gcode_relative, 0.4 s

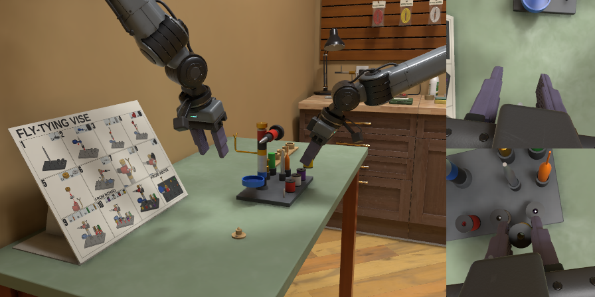R 222 -24 86, 33 34 -88, 71 -71 0, 27. L 94 298 179, 26 -33 -91, -80 -60 0, 44. Base. Camera -839 594 424, 92 -32 -24, -33 -94 -3

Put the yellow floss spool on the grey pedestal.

T1 G91 G1 X-54.9 Y64.3 Z2.1 A0.1 B0.0 C3.0 S22.1
